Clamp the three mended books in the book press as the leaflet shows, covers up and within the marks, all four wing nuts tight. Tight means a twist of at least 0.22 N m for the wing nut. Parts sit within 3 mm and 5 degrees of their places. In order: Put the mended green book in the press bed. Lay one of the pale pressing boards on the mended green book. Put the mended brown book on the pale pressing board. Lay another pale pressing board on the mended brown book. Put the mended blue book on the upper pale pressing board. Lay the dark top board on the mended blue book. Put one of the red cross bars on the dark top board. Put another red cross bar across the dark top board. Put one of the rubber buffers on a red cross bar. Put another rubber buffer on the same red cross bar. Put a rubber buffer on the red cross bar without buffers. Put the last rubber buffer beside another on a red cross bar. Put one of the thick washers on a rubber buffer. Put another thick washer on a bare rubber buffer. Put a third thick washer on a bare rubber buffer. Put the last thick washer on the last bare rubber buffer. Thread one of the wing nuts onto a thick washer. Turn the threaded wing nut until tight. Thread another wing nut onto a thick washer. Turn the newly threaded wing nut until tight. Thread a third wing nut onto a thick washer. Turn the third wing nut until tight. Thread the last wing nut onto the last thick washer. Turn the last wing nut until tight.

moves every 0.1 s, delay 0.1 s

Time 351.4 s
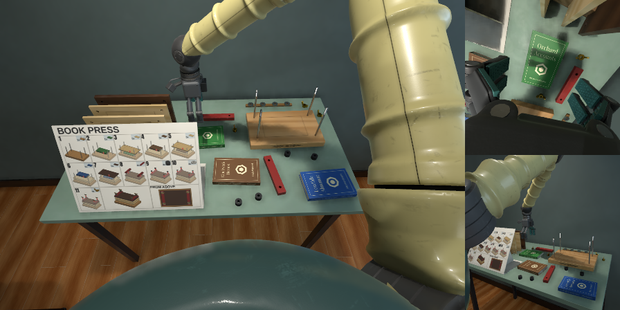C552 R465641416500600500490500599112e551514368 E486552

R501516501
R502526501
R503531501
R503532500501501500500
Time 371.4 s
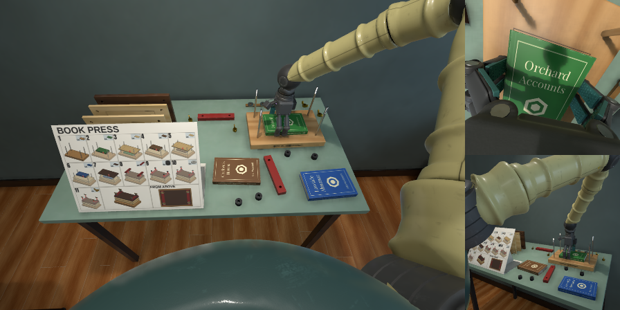C552 R548670428495600500494500600112e609531361 E486552

R500499500499500512500
R499499500500500503500e511507496
R500499499501500493500
R499497499501500488500
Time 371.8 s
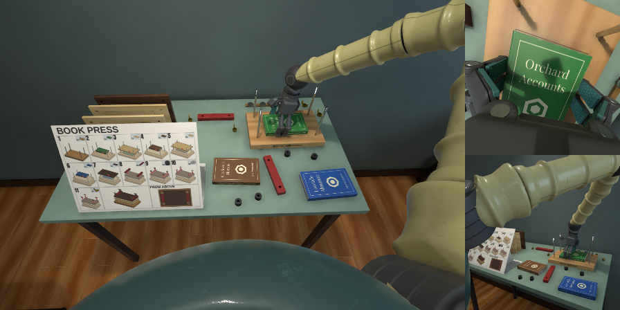C552 R547670427486599499493500600112e617537358 E486552

R499497499501501487500
R501499500501500487500
R502499500501500486500
R501499500501500486500
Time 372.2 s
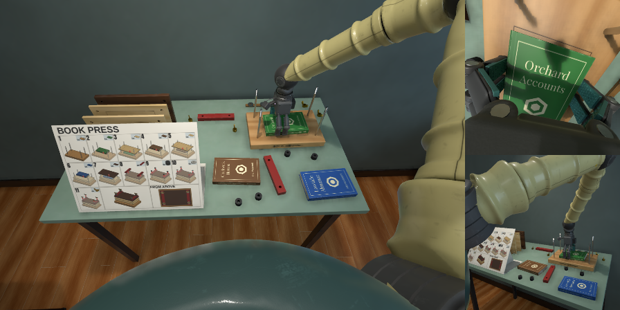C552 R548669428505600500494500600112e604529362 E486552

R499498500501500487500
R499499499500500497500
R499499499499500507500e523508495
R501499499499500512500e536513491
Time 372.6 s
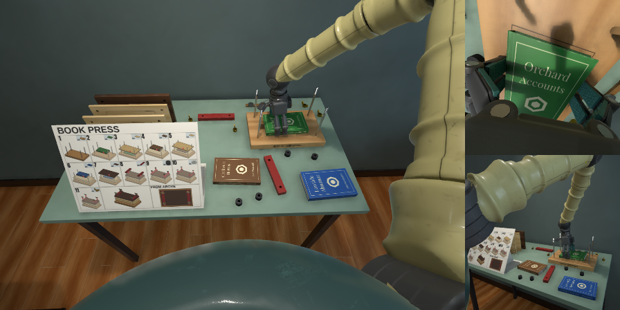C552 R549669427514599501494500600112e594524365 E486552

R499498500500500512500e534513490
R498498500500500507500e522509493
R498498499500500503500e508503497
Re502500499
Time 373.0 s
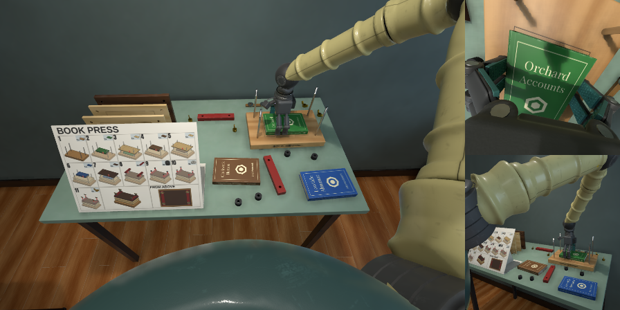C552 R548669428501600500494500600112e606529362 E486552

hold
hold
hold
hold
R499500499499500507500
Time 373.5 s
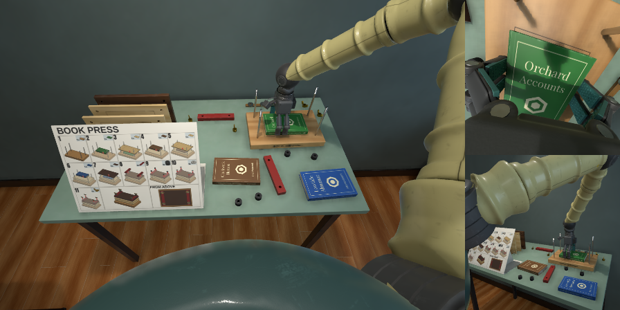C552 R548669427500600500494500600112e606529361 E486552

R498500499499500514500
R500500499499500517500
R501499500499500515500
R500499500500500503500
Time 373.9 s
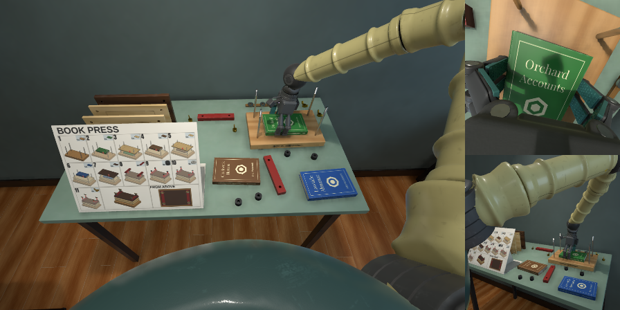C552 R547669427484599499493500600112e617536358 E486552

R499498500501500491500
R498497501501500485500e466478512
R499497500501501484500
R500498500501501483500
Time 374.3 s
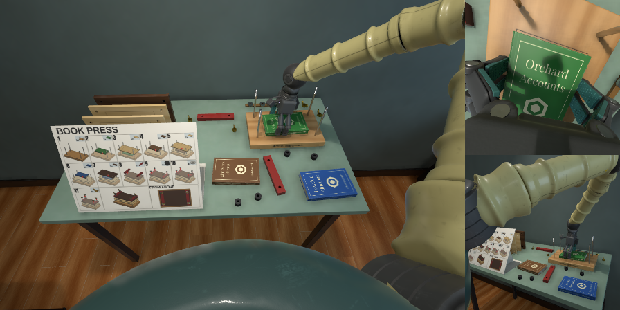C552 R548669427491600499493500600112e612533359 E486552

R501499500501500483500
R501500500501500482500
R500499500501500484500
R498498500500499496500
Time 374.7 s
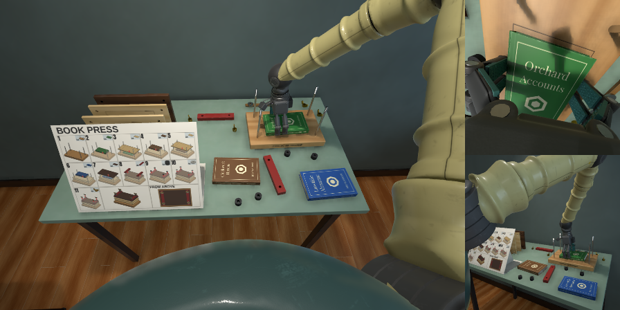C552 R548668427515599501494500600112e593524364 E486552

R499499500500500509500e527508494
R502499500499500515500e545514489
R500499500499500516500e546518488
R497499500499500516500
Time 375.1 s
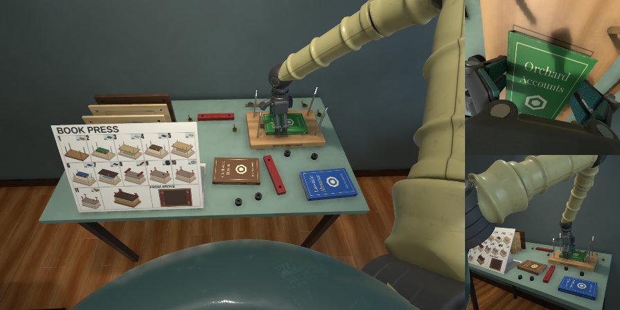C552 R548668428508600500494500600112e599526363 E486552

R498499499499500517500
R500499499499500518500
R501500500500500515500
R501500500500500503500
